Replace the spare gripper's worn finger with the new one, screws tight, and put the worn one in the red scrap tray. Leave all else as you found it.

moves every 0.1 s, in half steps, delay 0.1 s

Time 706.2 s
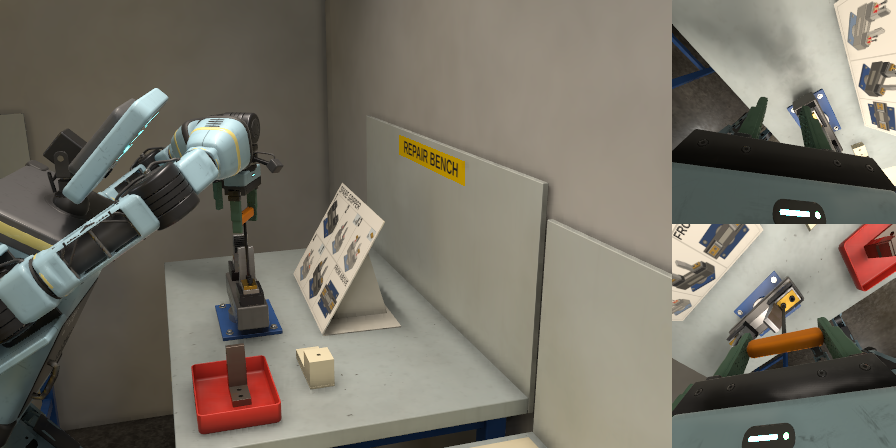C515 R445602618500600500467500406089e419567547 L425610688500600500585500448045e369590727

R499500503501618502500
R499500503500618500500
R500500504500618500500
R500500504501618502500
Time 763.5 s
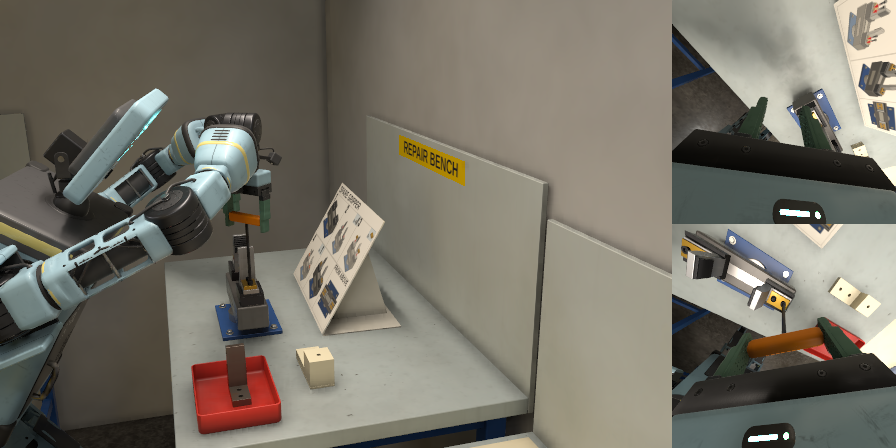C515 R447602611500600500585500447089e426577543 L425610688500600500585500448045e369591727

R499508498e499490492
R502508499e498492495
R500504500
hold
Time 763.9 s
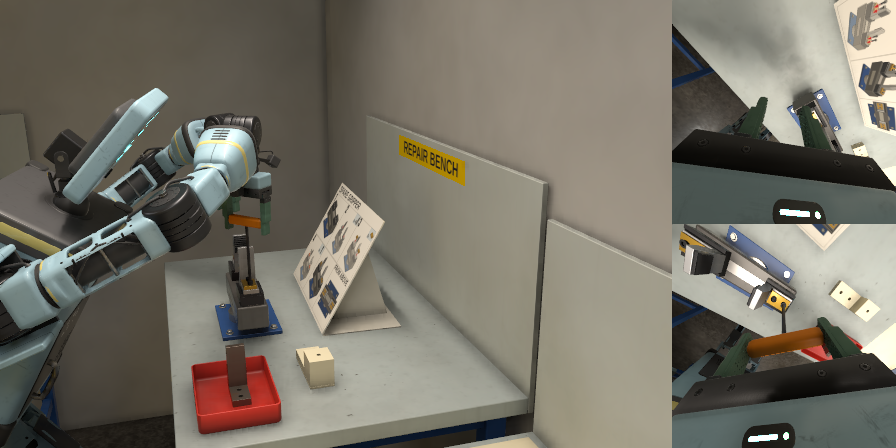C515 R447603611500600500585500448089e426575542 L425610688500600500585500448045e369590727

hold
R500500500500508500500
R498500501500548500500e490476493
R498500501498592501500
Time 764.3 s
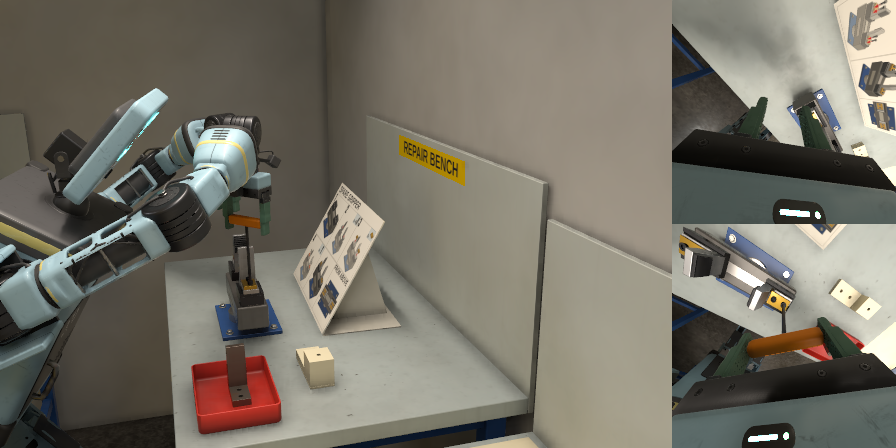C515 R447603611500600500582500442089e425575542 L425610688500600500585500448045e369591727

R498500501499612503500
R498500501501614502500e490482493
R496500502500614500500
R497500503500614500500
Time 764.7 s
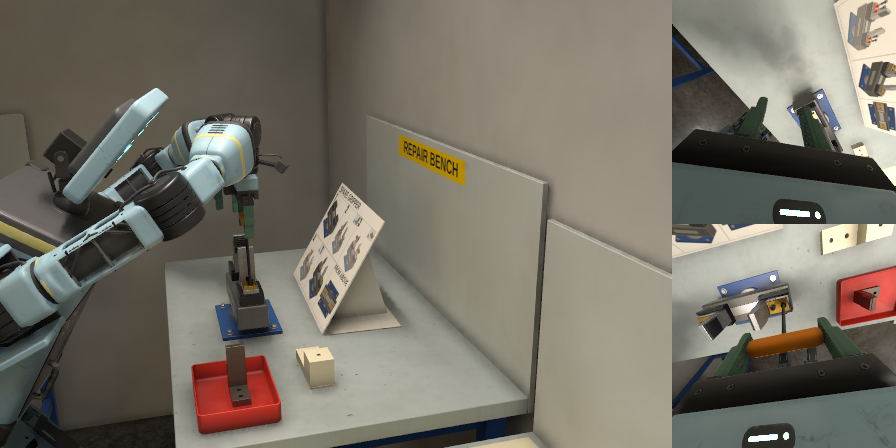C515 R447603612500600500513500401089e423570541 L425610688500600500585500448045e369590727

R499500503499616503500
R501500502501616502500e487480501
R499500503501610502500
R499500503500604500500
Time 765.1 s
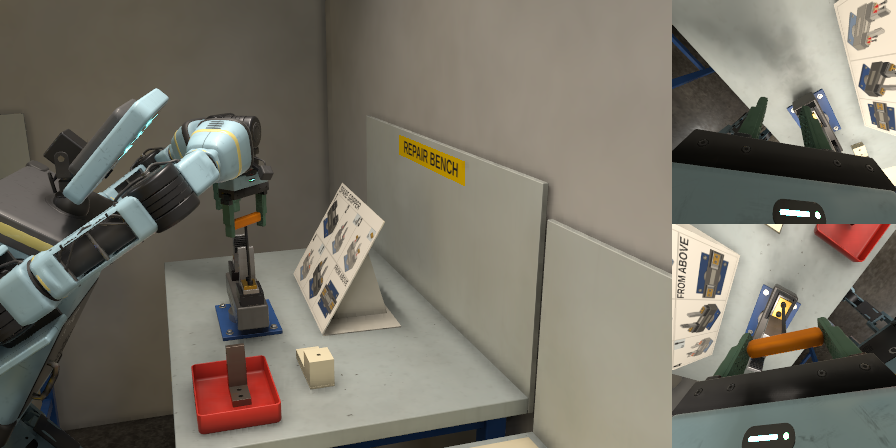C515 R447603612500600500441500419089e421566541 L425610688500600500585500448045e369591727

R500500504500606500500
R502500504501612502500
R501500502501614502500
R501500502501616502500
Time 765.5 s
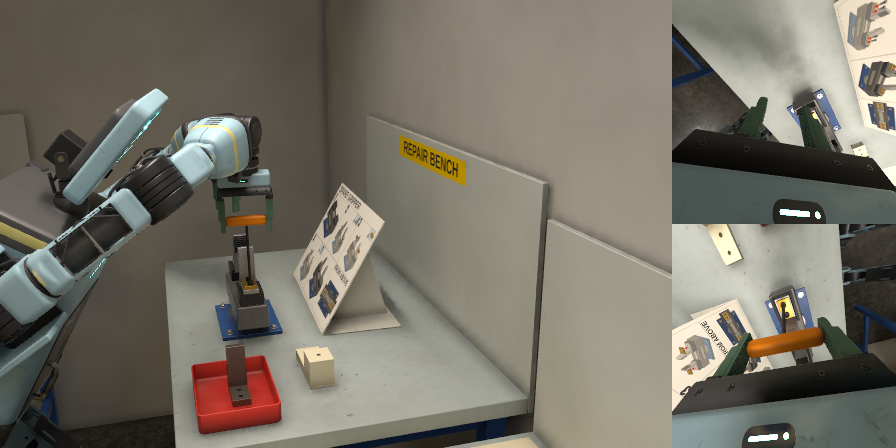C515 R447603612500600500400500498089e418563542 L425610688500600500585500448045e369591727

R501500502501616502500
R501500502501616502500
R501500502501616502500e481478506
R501500502501616502500
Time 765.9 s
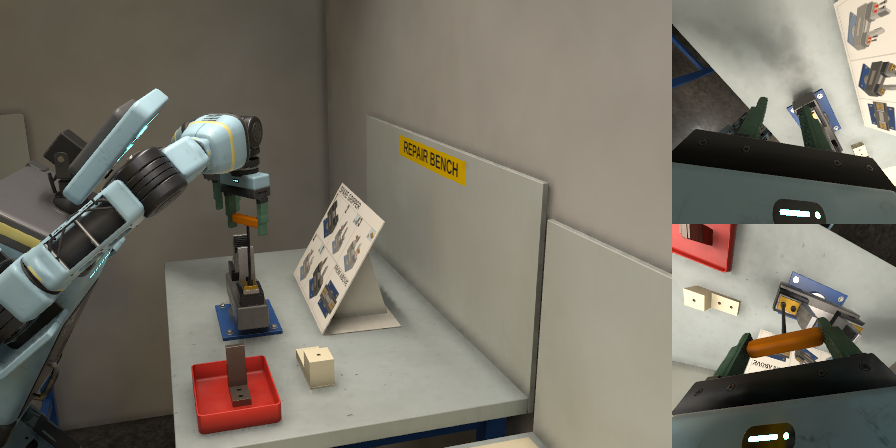C515 R447603612500600500433500575089e415559542 L425610688500600500585500448045e369591727

R501500502501598502500e491490504
R501500502501570502500e505504498
R500500500501556502500e515514493
R500500500503552501500e514514492
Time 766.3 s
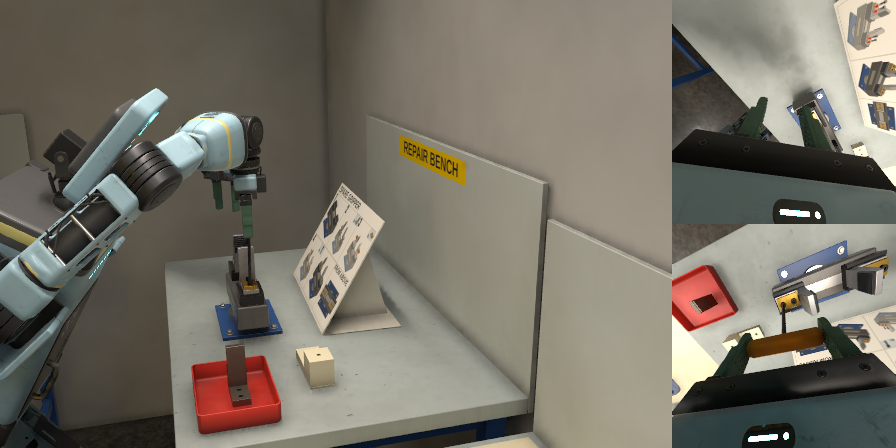C515 R448604612500600499493501600089e413557544 L425610688500600500585500448045e369590727

R500500500503552501500
R500500500501552502500e507506497
R500500500501550502500
R500500500503550501500
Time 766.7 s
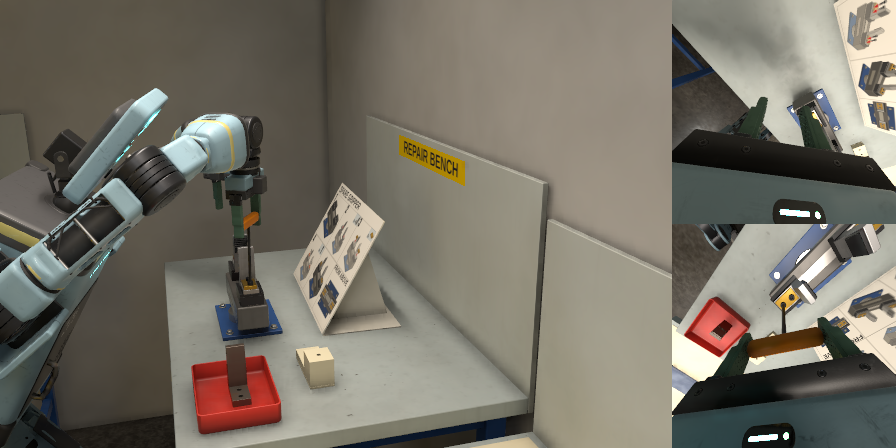C515 R448604612501600499532501595089e415558543 L425610688500600500585500448045e369590727

R500500500503552501500
R500500500501554502500e505508498
R500500500501554502500
R502500499503554501500
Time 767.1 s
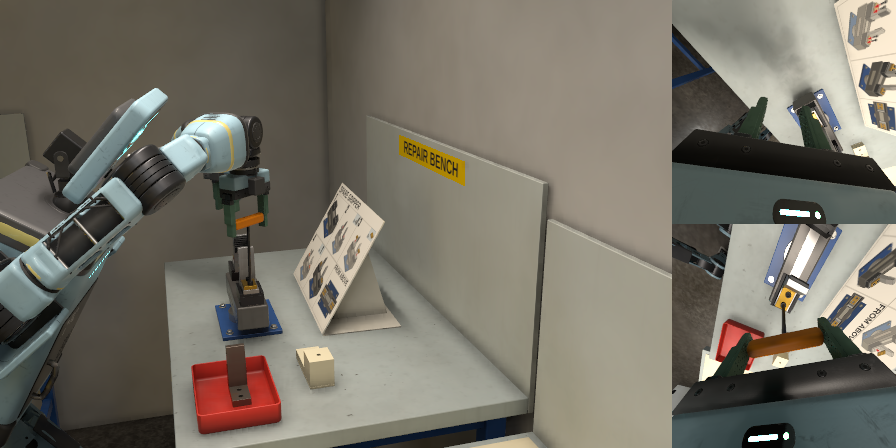C515 R448604612501600499564500576089e415558543 L425610688500600500585500448045e369590728

R500500500503546501500
R500500500500500500500
hold
hold
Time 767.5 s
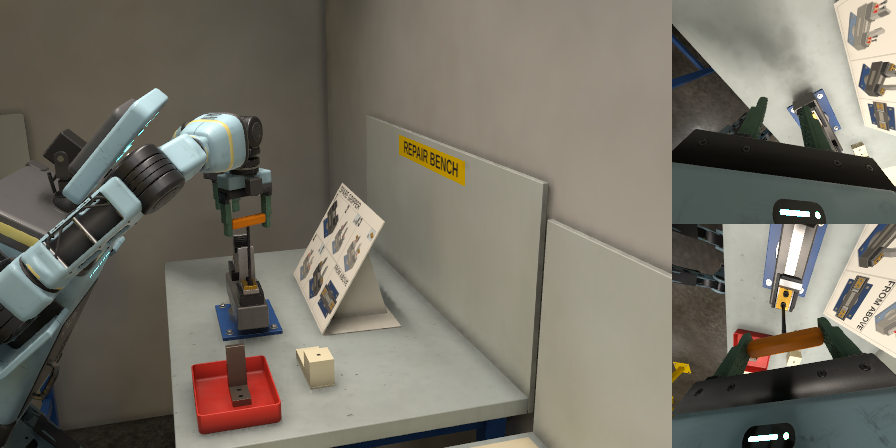C515 R447604612501600499576500565089e414558543 L425610688500600500585500448045e369590727

hold
hold
R500496500
R499484498
R502472495500498500500
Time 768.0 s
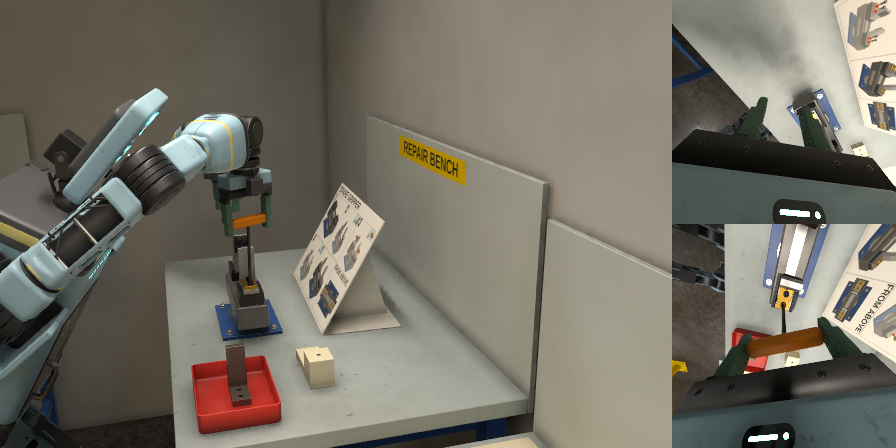C515 R448603612500600499574500567089e415558543 L425610688500600500585500448045e369591727

R515464475502488499500
R530462455503476501500
R544470434501464502500
R553484423500456500500
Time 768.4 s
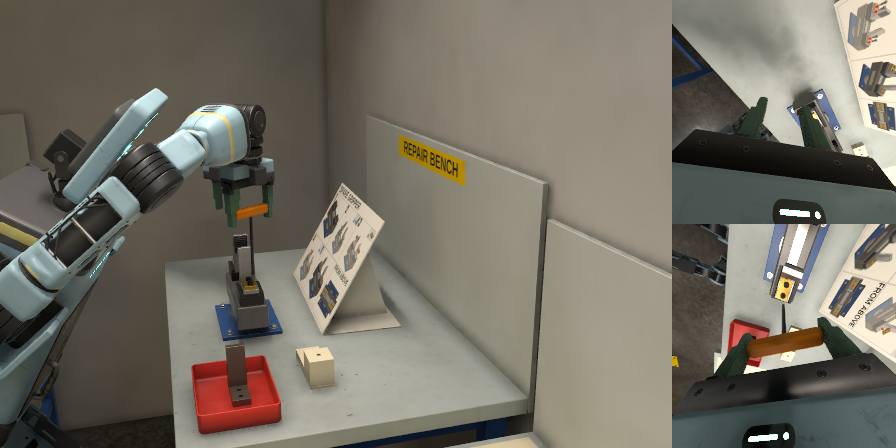C515 R451596607500600500568500573089e415557540 L425610688500600500585500448045e369590727

R557506422499454498500
R555528422499454498500
R554540421500454500500
R554542421500456500500
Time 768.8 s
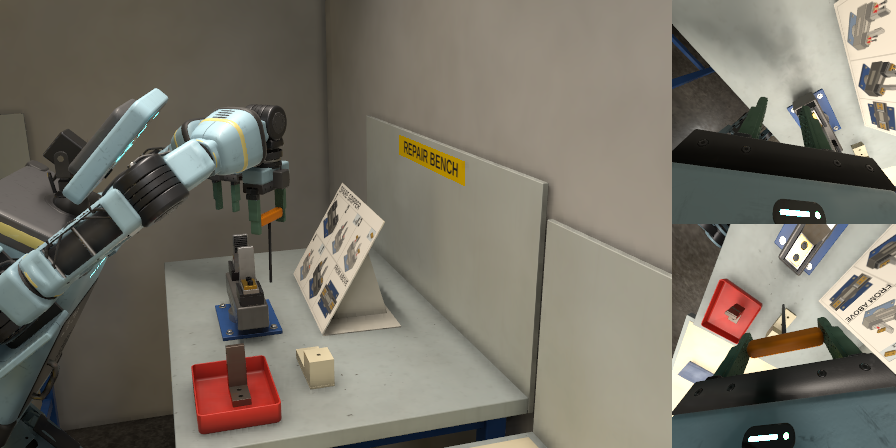C515 R463597590500600500540500592089e419561529 L425610688500600500585500448045e369591727

R553542423499456498500
R553542423499454498500
R553540423500454500500
R550540427500458500500e510526465
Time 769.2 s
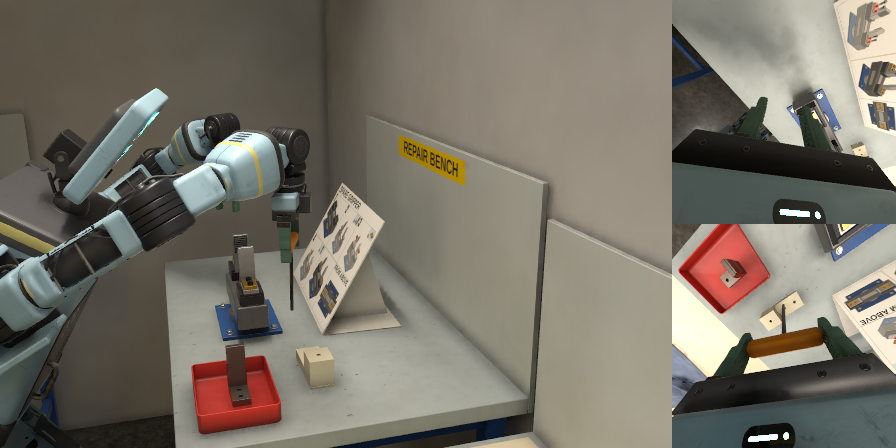C515 R474606573500600500507500600089e424568517 L425610688500600500585500448045e369591727

R543538436499464498500
R534534449499470498500
R522536470500482500500
R508536490500492500500
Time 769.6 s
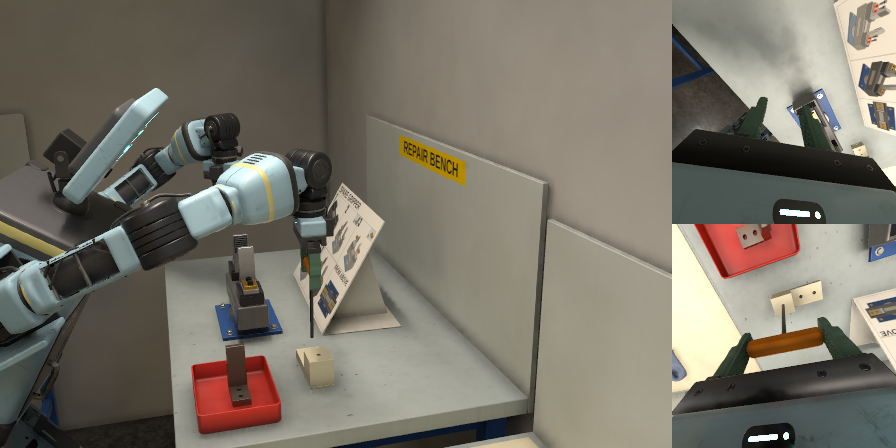C515 R484614559500600500479500598089e426574510 L425610688500600500585500448045e369590727

R502522499
hold
hold
hold
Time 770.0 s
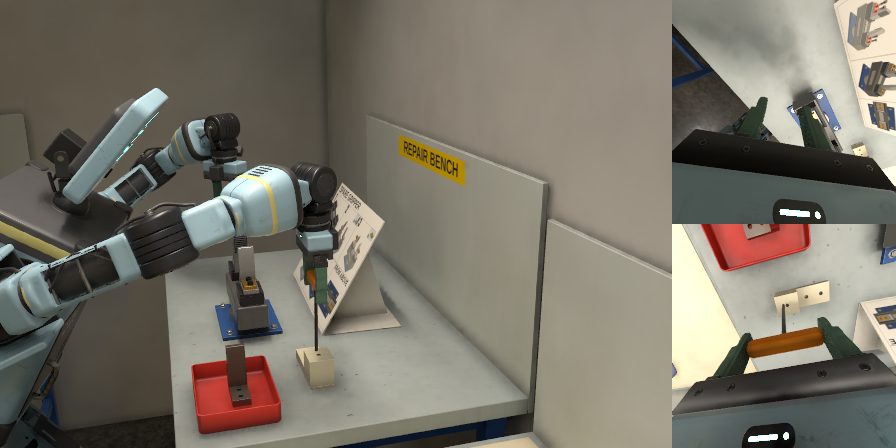C515 R485619558500600500476500597089e427576509 L425610688500600500585500448045e369590728

hold
R504510509
R507520516
R506524513
R502518505
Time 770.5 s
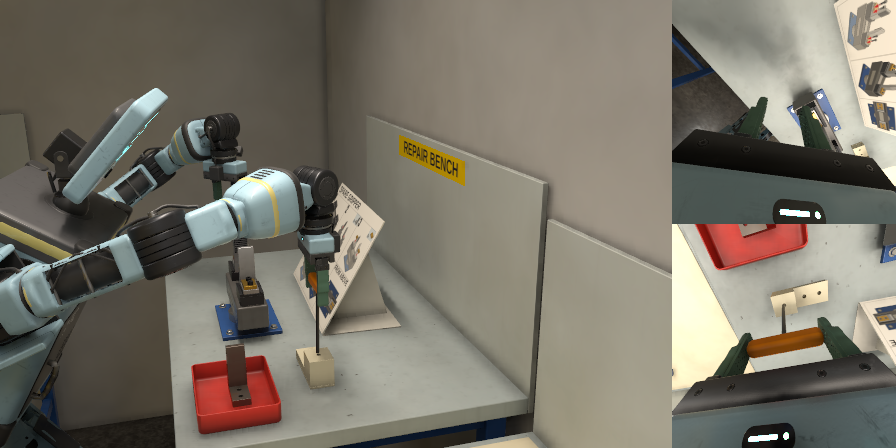C515 R486622560500600500475500597089e427578510 L425610688500600500585500448045e369590727

hold
R499502498
hold
hold
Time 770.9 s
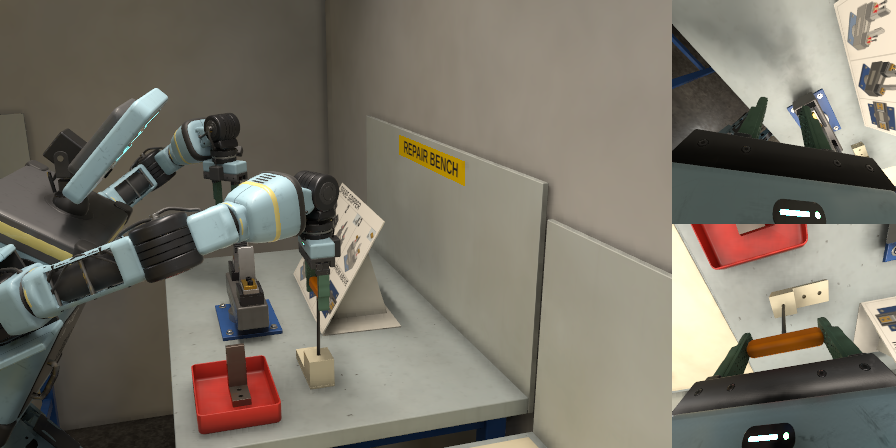C515 R486624560500600500476500597089e428579510 L425610688500600500585500448045e369590727

R500520500
R500538500
R500546500500502500500
R500542500
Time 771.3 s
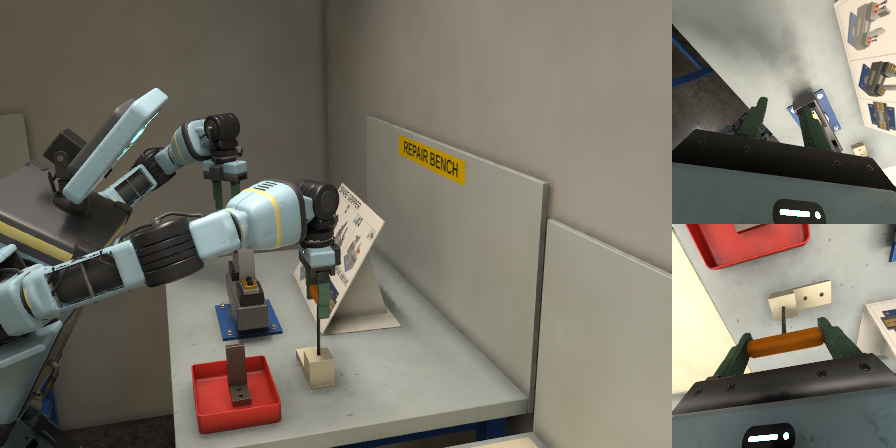C515 R486628560500600500475500597089e428580509 L425610688500600500585500448045e369590728

R500534500
R500524500
R500514500
hold
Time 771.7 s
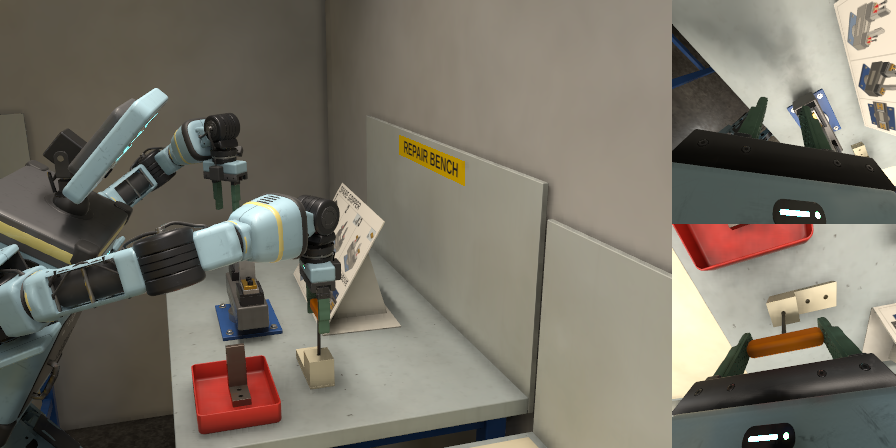C515 R486636560500600500476500597089e429584508 L425610688500600500585500448045e369590727

hold
hold
R500498500500500500521
hold
hold
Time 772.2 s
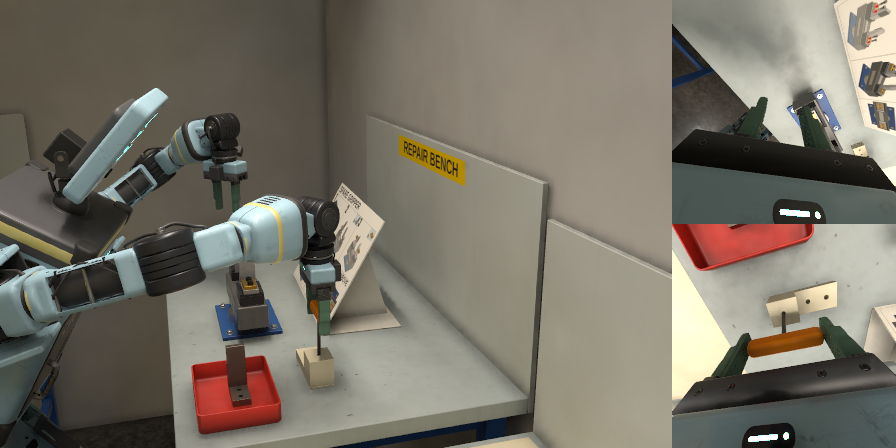C515 R486636560500600500476500597100e429584508 L425610688500600500585500448045e369590727

hold
hold
hold
R500490500
R500468500
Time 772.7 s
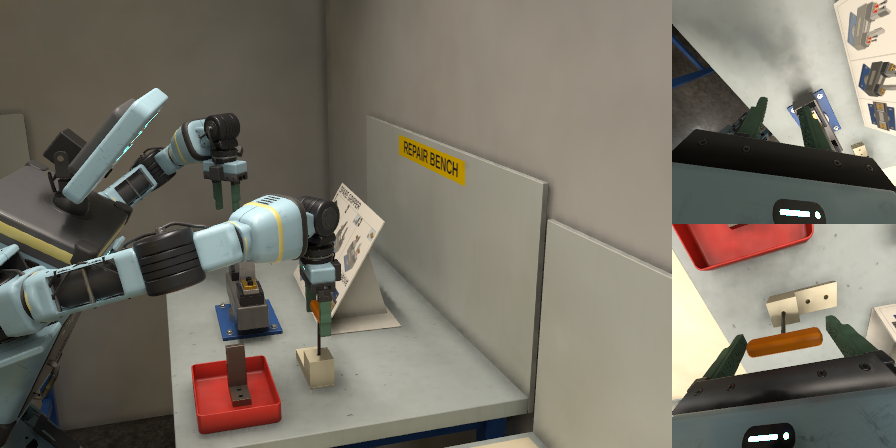C515 R486636560500600500476500597110e429584508 L425610688500600500585500448045e369590727

R498442501
R493422499
R479422497
R460436490e476460476
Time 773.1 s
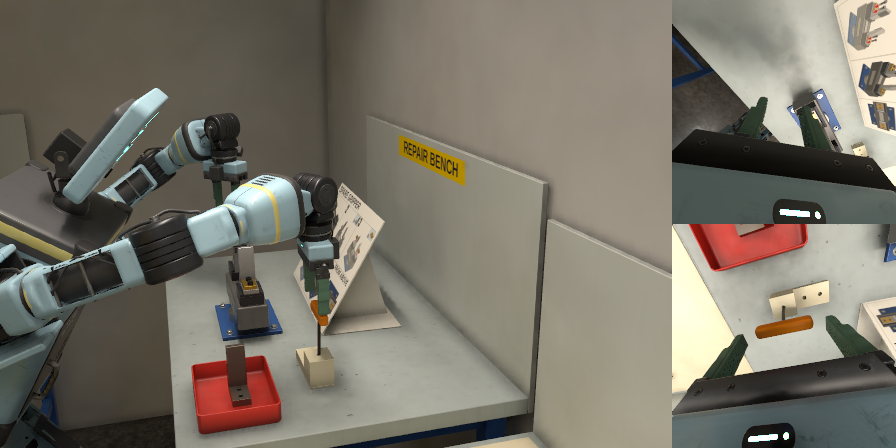C515 R485622560500600500476500597110e428579509 L425610688500600500585500448045e369590727

R454452486
R457464489
R472480495
R488492499
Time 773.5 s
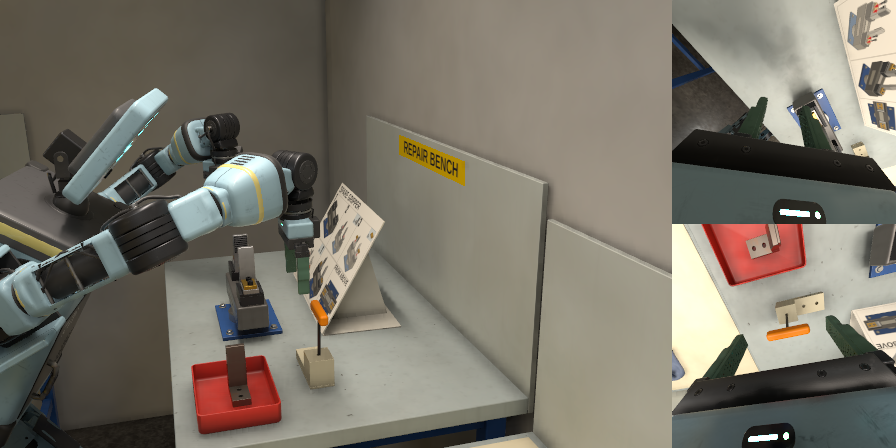C515 R476613558500600500476500597110e423572504 L425610688500600500585500448045e369591727

hold
R500500500
hold
hold
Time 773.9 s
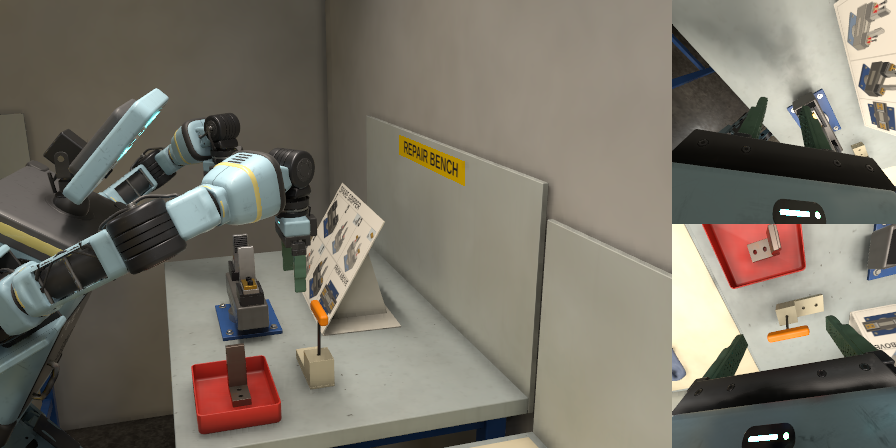C515 R475612558500600500476500597110e423572503 L425610688500600500585500448045e369591727

hold
hold
hold
hold
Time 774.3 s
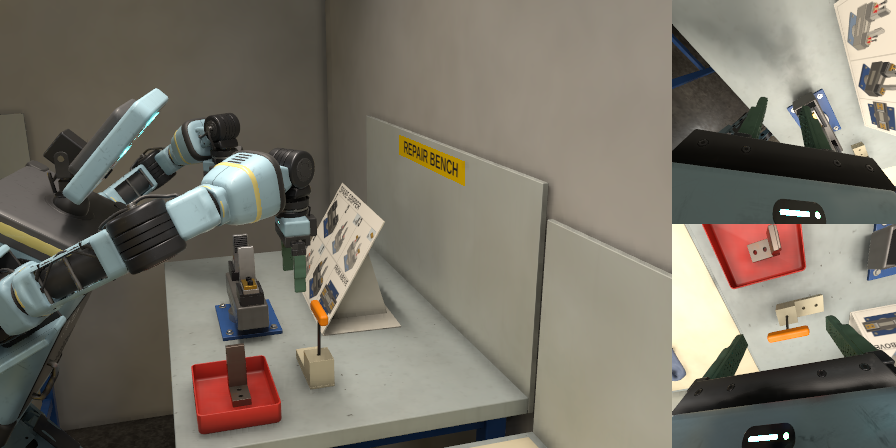C515 R475612558500600500476500597110e423572503 L425610688500600500585500448045e369591727

hold
hold
hold
hold
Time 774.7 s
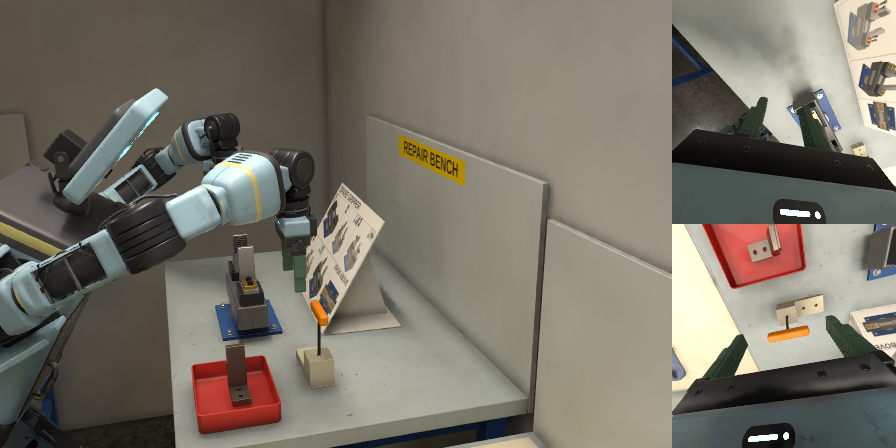C515 R475612558500600500476500597110e423572503 L425610688500600500585500448045e369591727

done
